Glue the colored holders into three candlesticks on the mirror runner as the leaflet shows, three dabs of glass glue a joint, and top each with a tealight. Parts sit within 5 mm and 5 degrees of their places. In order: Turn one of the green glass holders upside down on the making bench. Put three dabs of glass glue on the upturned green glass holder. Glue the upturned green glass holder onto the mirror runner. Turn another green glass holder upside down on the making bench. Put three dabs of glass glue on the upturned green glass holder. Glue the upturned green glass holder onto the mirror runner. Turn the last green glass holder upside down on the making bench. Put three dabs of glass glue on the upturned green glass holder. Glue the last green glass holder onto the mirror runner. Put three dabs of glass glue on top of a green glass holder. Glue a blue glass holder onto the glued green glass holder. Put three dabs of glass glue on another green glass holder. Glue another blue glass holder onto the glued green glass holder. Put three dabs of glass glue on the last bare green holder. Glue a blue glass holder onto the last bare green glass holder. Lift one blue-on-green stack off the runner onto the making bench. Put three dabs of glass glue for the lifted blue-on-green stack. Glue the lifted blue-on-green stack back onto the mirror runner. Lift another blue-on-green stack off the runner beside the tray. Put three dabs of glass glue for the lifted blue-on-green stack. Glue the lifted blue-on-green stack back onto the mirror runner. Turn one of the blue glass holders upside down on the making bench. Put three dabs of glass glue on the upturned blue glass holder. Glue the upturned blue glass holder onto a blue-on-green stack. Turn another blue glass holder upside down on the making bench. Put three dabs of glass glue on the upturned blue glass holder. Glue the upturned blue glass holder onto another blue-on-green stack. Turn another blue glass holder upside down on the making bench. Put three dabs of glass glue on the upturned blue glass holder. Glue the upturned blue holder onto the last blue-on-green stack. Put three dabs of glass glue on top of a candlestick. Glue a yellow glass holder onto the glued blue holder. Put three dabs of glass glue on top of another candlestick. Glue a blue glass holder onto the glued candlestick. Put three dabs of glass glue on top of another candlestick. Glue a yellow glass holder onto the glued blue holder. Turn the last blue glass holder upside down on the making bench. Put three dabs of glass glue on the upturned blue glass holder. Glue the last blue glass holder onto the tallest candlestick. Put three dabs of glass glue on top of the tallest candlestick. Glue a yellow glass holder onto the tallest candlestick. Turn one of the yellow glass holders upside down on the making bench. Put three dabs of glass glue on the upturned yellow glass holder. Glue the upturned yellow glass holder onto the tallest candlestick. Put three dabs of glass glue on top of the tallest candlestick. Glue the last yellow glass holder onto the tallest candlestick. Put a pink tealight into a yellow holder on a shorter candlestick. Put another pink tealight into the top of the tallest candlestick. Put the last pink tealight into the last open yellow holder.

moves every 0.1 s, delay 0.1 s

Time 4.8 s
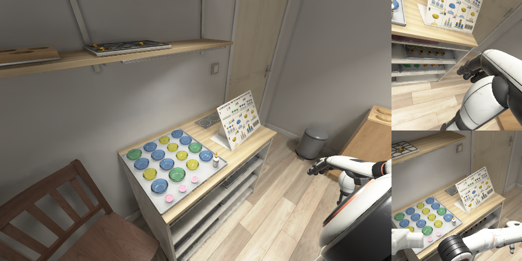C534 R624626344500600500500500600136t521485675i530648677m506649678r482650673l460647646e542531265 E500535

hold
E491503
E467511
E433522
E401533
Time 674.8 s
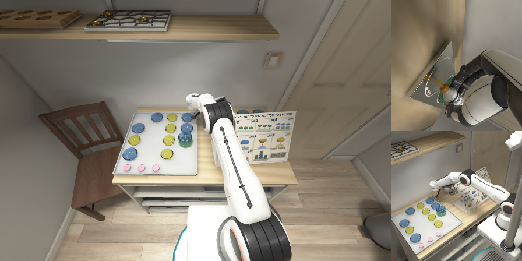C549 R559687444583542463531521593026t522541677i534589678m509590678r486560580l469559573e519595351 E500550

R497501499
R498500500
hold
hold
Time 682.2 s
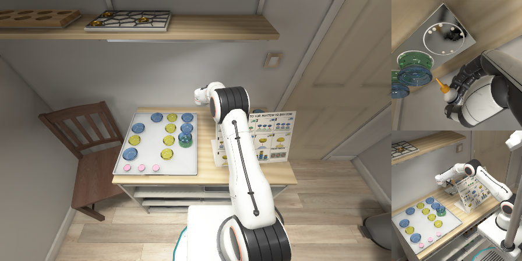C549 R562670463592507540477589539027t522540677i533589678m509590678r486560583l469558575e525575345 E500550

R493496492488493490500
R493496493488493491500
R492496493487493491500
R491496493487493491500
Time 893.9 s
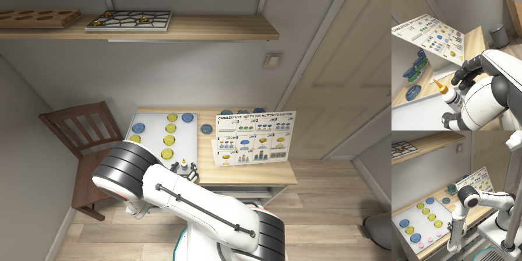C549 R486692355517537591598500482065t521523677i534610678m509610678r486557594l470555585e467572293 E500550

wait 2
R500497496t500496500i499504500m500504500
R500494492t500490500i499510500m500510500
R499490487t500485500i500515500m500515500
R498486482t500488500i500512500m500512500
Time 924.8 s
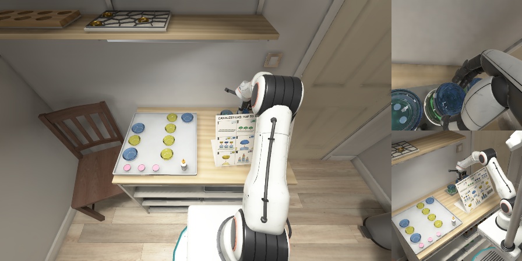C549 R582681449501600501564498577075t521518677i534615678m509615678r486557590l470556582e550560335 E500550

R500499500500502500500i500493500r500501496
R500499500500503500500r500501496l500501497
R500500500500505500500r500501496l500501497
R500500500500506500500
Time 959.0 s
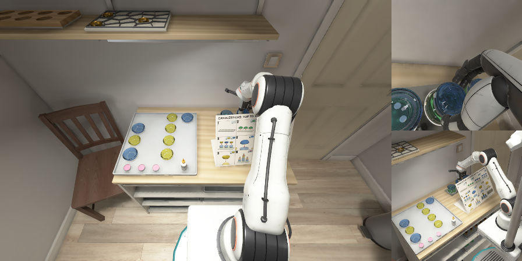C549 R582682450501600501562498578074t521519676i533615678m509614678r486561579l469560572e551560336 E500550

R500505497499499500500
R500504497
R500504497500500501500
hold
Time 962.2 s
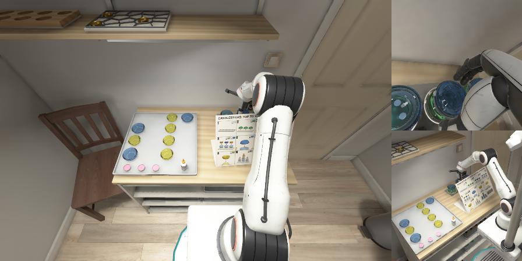C549 R582682449501600500561499579098t521507677i534626678m509626678r486557590l469557579e551560335 E500550

R500498499r500500503l501500502
R500496499t500501500l500500502
R500493499l500500503
R500489500
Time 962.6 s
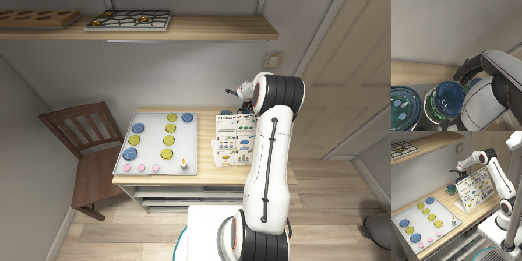C549 R582681449501600500561499579098t521507677i534626678m509626678r486557594l470556582e551559335 E500550

R500484500501500500500l500500502
R499480501l501499501
R499479500
R499481500
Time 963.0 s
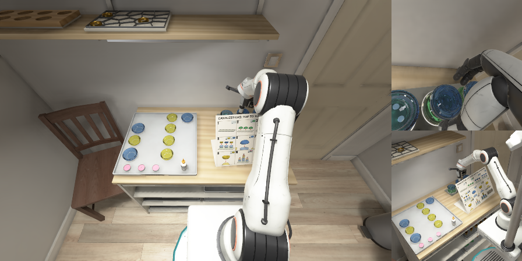C549 R582675449501600501561499579097t521507677i534626678m509626678r486557594l470556584e551557333 E500550

R500483500
R500487500
R500492500
hold
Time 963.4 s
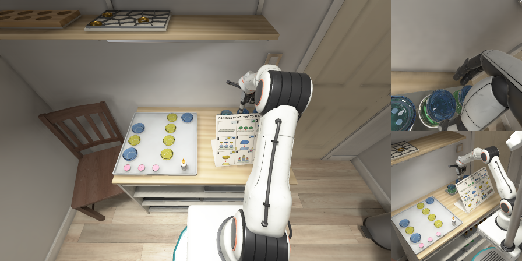C549 R582668450501600501561499579097t521507677i534626678m509626678r486557594l470555584e550554331 E500550

R500498499
hold
hold
R496499500500498499500
R492499501500496498500
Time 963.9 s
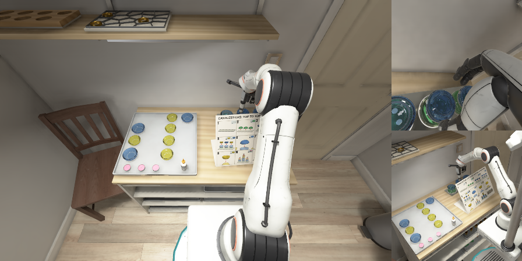C549 R582668450501600501561499579097t521507677i534626678m509626678r486557594l470555584e550554330 E500550

R485500501499492496500
R480501502499489495500
R475500503499486494500
R470500504499484494500
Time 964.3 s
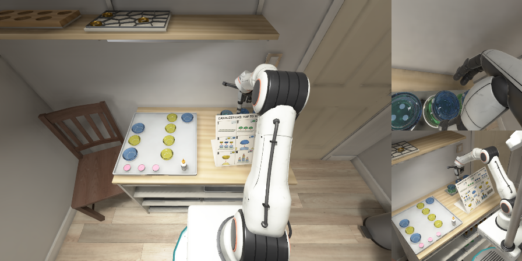C549 R576668451506600500551497586097t521507677i534626678m509626678r486557594l470555584e548554330 E500550

R469500503499484494500
R467501502499484494500
R467501502499484494500
R464502502499484493500
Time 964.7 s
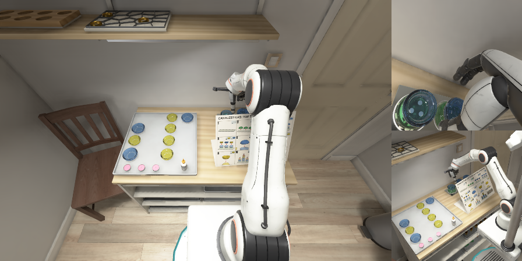C549 R563668453516599501529494596097t521507677i534626678m509626678r486557594l470555584e543553330 E500550

R460502502498484493500
R456501502498484493500
R454501503499485494500
R450503502499486495500
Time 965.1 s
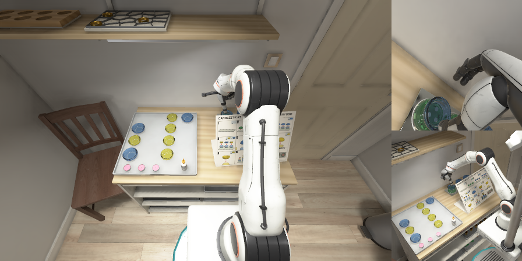C549 R547669454527596503504495600097t521507677i534626678m509626678r486557594l470555584e537554330 E500550

R450503502499489495500
R449502502500492496500
R446503500500495497500
R446504499500497498500
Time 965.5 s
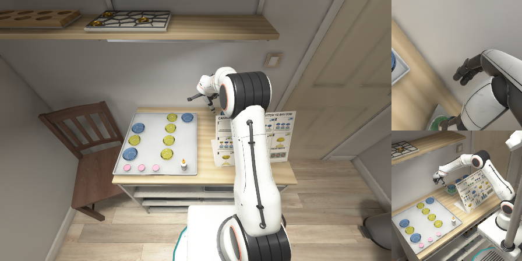C549 R525670456534594507486497599097t521507677i534626678m509626678r486557594l470555584e528556332 E500550

R446505497500500499500
R448506495501502499500
R448506493501504500500
R448506492501505500500
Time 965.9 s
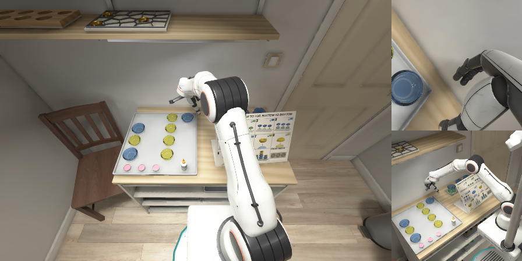C549 R501673455537593508485498599097t521507677i534626678m509626678r486557594l470555584e517561333 E500550

R453504492502505500500
R460502492502504501500
R474500494502503501500
R485500496
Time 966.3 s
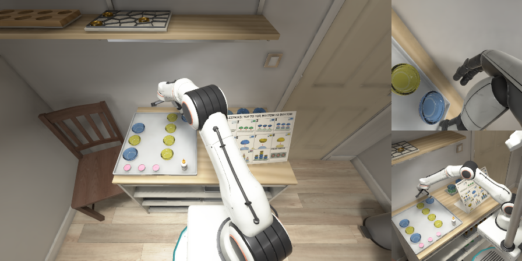C549 R481675452537593507493496600097t521507677i534626678m509626678r486557594l470555584e506567333 E500550

R494500498
R498499499500500500500
hold
hold
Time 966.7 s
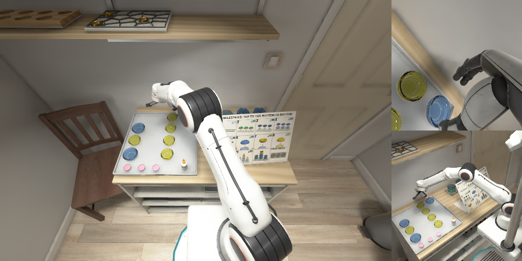C549 R476675452537593507495495600097t521507677i534626678m509626678r486557594l470555584e503569333 E500550

hold
hold
R502498499
R503498499
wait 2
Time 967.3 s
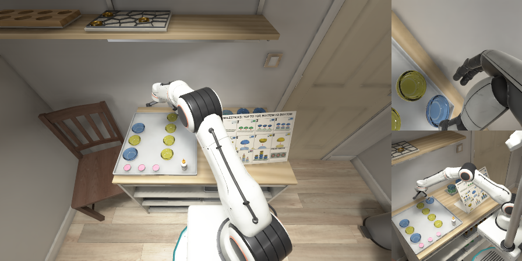C549 R477675452537593507495495600097t521507677i534626678m509626678r486557594l470555584e504569333 E500550

hold
Rt500499500i499501500m500498499
Rt500494501i497507501m499482495
Rt500486501i493514501m498451472
Rt501484500i492518499m499444447
Rt500484498i491511498m501461443
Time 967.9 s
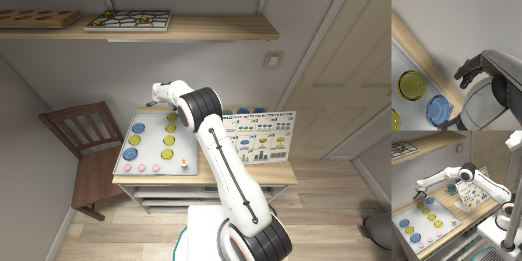C549 R477675452537593507495495600096t521500678i530635679m508601669r486557594l470555584e504569333 E500550

Ri494507498
Rm501496486
Rm500499492
Rm500500493
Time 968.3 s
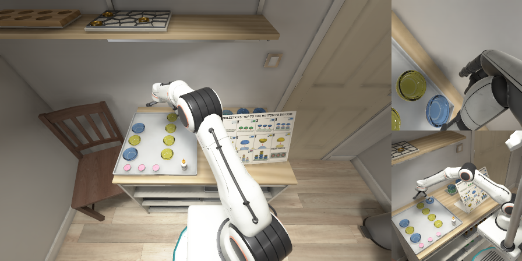C549 R477675452537593507495495600098t521485675i521647677m509562612r486557594l470555584e504569333 E500550

hold
R498499499t500511502i500494501
R493499497501501500500t500516502i500489501
R485500494t500516501i500489500
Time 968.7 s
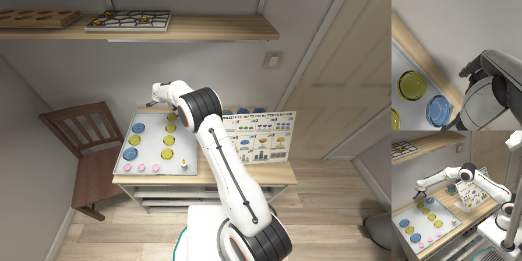C549 R476675452537593507495495600094t521487676i521644678m508562605r486557594l470555584e503569333 E500550

R474501492502501500500t500511500i500493499
R463501489503500499500t500503499i500492499
R456500485503499498500t500504500i500495500
R452500482503496497500i500496500
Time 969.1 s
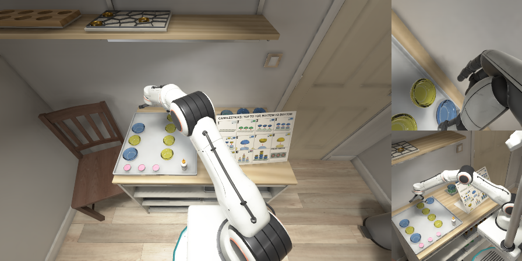C549 R465676449538592509496492600070t521504677i521630678m508562605r486557594l470555584e498572332 E500550

R453500481503493496500t500506500i500497500m500500499r500500499l500500499
R455500482503491494500t500501500i500499500m501500500r499500500l500500501
R456500484502488493500l500500501
R459500485502487493500m500500501
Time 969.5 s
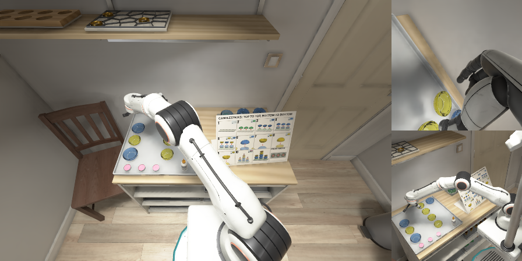C549 R444676442542589517486488598063t521509677i521625678m509562605r486557594l470555584e488577328 E500550

R463499485502486493500
R467499485501485493500
R470499486501485493500
R473500487501486493500
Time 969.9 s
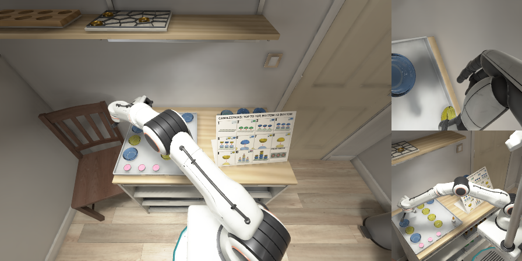C549 R427676436548583528464489593065t521507677i521626678m509562606r485557594l470555585e481581324 E500550

R473500487501485492500
R474500486502485492500
R477500486502486493500
R479502486501486493500
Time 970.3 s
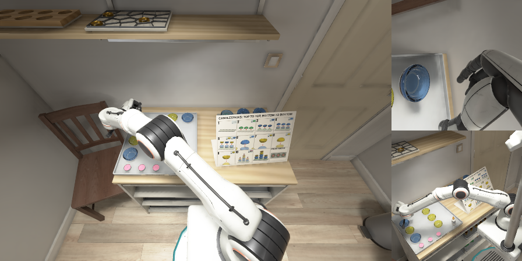C549 R415676432551576541444493582065t521507677i521626678m509562606r485557594l470555585e477582320 E500550

R481506488501488493500
R485511490501490495500
R490515493501493497500
R496516496500496498500
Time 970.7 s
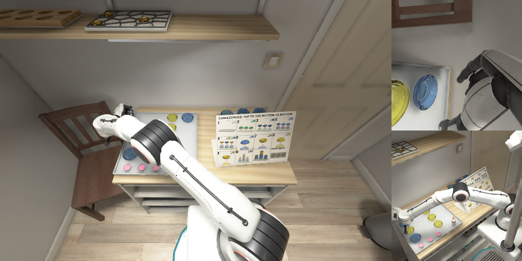C549 R406679427550570552429499570065t521507677i521626678m509562606r485557594l470555585e474584318 E500550

R499515498
R500512498500499500500
R500508499
R500504499
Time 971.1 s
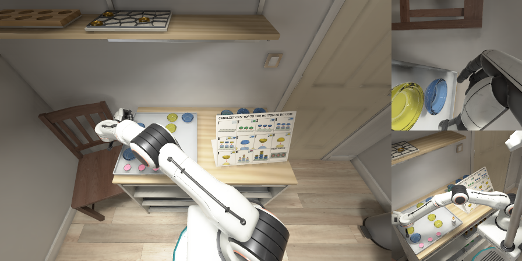C549 R405686426550568553426501568065t521507677i521626678m509562606r485557594l470555585e473588318 E500550

hold
hold
hold
R501501499
R501504498
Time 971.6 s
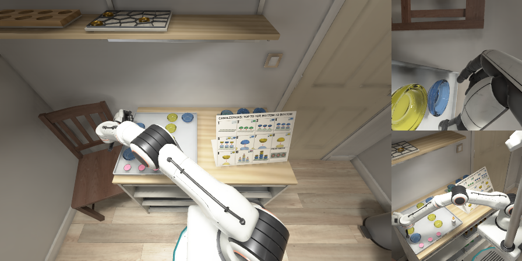C549 R405687426550568554426501567065t521507677i521626678m509562606r485557594l470555585e472589318 E500550

R501508498
R500510497501499501500
R500510498
R501508498
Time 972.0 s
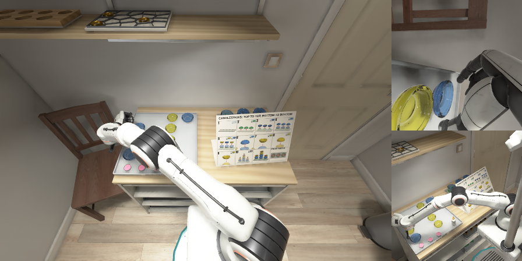C549 R404691426549568554426500567065t521507677i521626678m509562606r485557594l470555585e472591318 E500550

R501506499
R501504499
R501502500
R501501499
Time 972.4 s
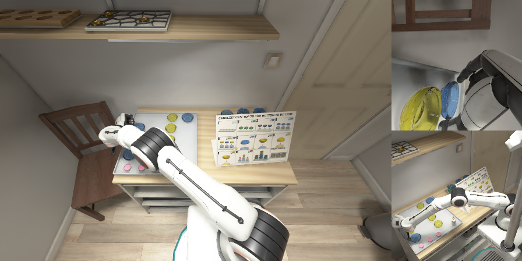C549 R404694426549568554426500567065t521507677i521626678m509562606r485557594l470555585e471593319 E500550

R502500499
hold
hold
hold
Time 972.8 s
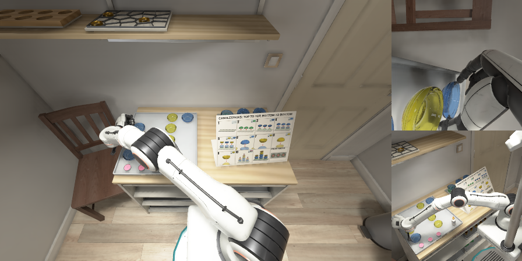C549 R404695426549568554426500567065t521507677i521626678m509562606r485557594l470555585e471593319 E500550

R501500499
R501501499
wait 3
Rt500505500i500495500
hold
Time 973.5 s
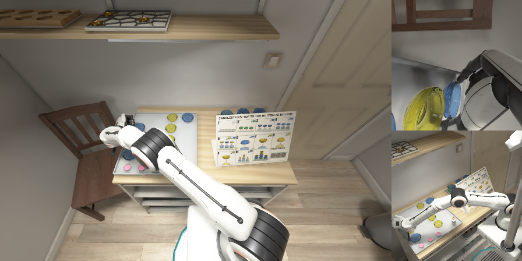C549 R404696426549568554426500567065t521507677i521626678m509562606r485557594l470555585e471594319 E500550

Ri500495500
Rt500504500i500495500
Rt500504500i500495500
Rt500504500i500495500
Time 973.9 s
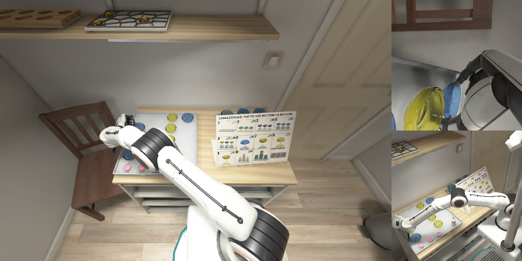C549 R404696426549568554426500567057t521512677i521620678m509562606r485557594l470555585e471594319 E500550

Rt500499500i500499500
Rt500504500i500495500m500500499r500500499l500500499
Rt500510500i500491500m500500495r500500496l501500496
Rt501514499i501488499
Ri501488499m500500495r500500496l501501496
Rt500514499i501487499m500500495r500500496l501501496
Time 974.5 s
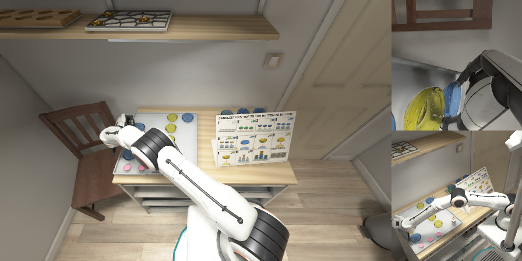C549 R404696426549568554426500567053t521514677i521616678m509562602r486557591l470555582e471594319 E500550

Rt500513499r500501496
Rm500500496r500501496l500501497
Rm500500496r500501496l500501497
R501497499
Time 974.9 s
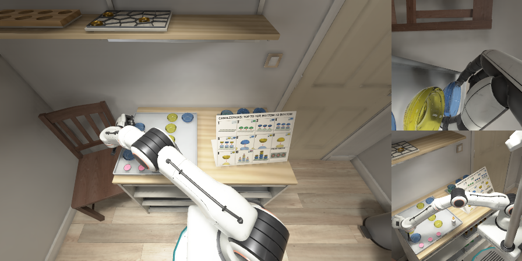C549 R404696426549568554426500567053t521515676i521616678m509562596r486557586l470557578e471594319 E500550

R501495499m500500496r500501496l500501497
R501491499
R501486498m500501497r500501497l500501498
R501482499m500502498r500502498l500501498
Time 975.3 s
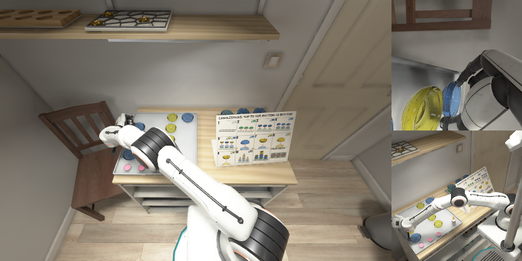C549 R405694426549568554426500567053t522515676i521616678m509562591r486558582l469558574e472593319 E500550

R501479500500501500500
R503480500499503501500
R505480500499505504500r499502499
R509484500498508506500
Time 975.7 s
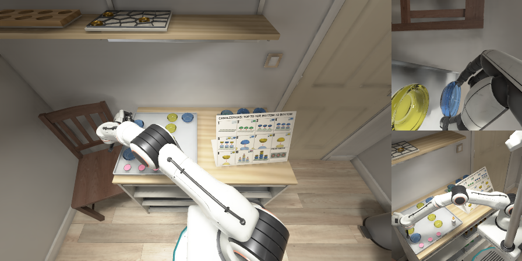C549 R405687426549569553427499568054t522515676i521616678m509564589r486560580l469559572e473588318 E500550

R512486502497511508500
R514488503497513509500
R514489502497513510500
R513490500498514510500
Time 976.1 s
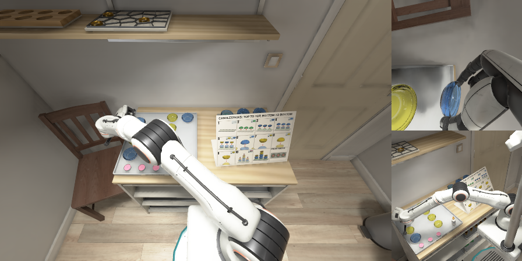C549 R409682426548576543438494578054t522515676i521616678m509564589r486561579l469559572e475584318 E500550

R513490499498514509500
R514491499497515509500
R514490499498515509500
R514491498498515508500
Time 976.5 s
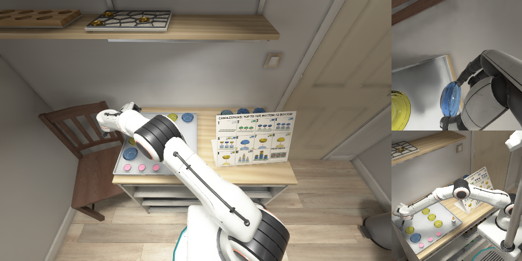C549 R415679426543585530458489590054t521515676i521616678m509564589r486561579l469559572e477580319 E500550

R514491497498515508500
R514492496499515508500
R514493496499516507500
R515494496499516506500
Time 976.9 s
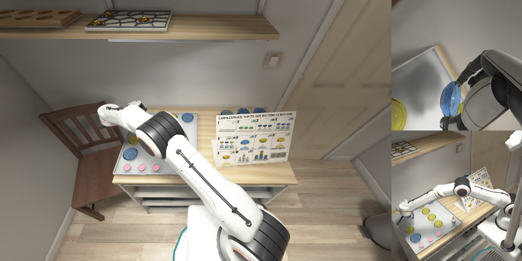C549 R420676425537591519481487597054t521515676i521616678m509564589r486561579l469559572e479577319 E500550

R516494495500516506500
R516494494500516506500
R516494493501517506500
R517496493501517505500
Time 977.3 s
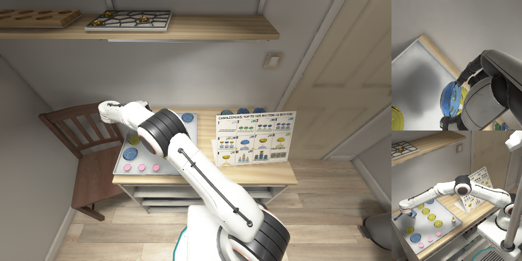C549 R426674422530595510506487599054t521515676i521616678m509564589r486561579l469559572e481576320 E500550

R518496493501516504500
R518496493502517503500
R518496493503517503500
R518497493503516502500
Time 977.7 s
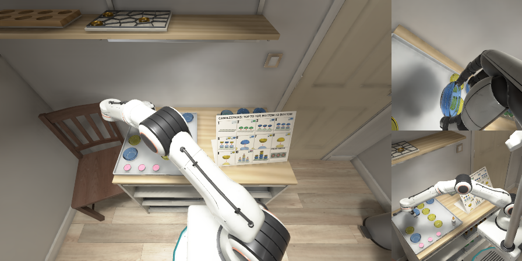C549 R433673419525597506533486594054t521515676i521616678m509564589r486561579l469559572e482574319 E500550

R519497493504516502500
R519497493505517502500
R519497494505517501500
R518497494505516501500
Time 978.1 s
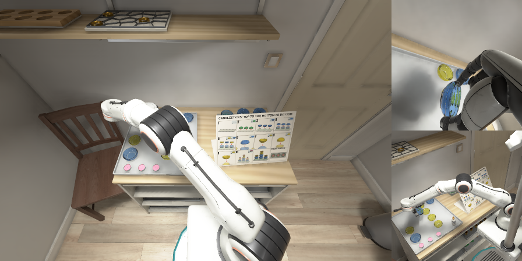C549 R440673417521598507556483581054t521515676i521616678m509564589r486561579l469559572e482573319 E500550

R518497494506516500500
R519497495507516500500
R520498495507516500500
R520498496507515500500
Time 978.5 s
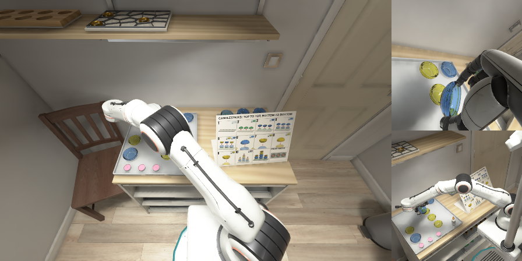C549 R448672415521597511574477563054t521515676i521616678m509564589r486561579l469559572e483573320 E500550

R520497496508515500500
R521497496509515500500
R521497497509515500500
R521497499509515499500
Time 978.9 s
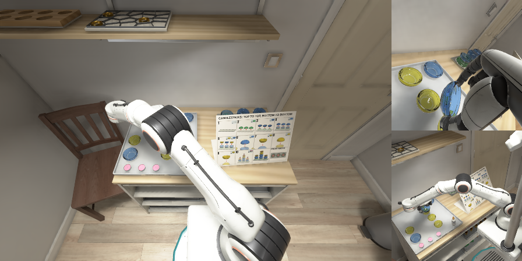C549 R456671414523596518587472541054t521515676i521616678m509564589r486561579l469559572e483574321 E500550

R521497500509514499500
R521498500510514499500
R521498501510514500500
R522499502511514500500
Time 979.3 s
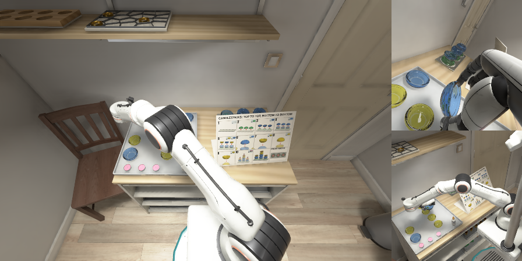C549 R465670414528592526593467516054t521515676i521616678m509564589r486561579l469559572e484576323 E500550

R523499503511513499500
R523500504511513499500
R525500506511514500500
R527502506511514500500
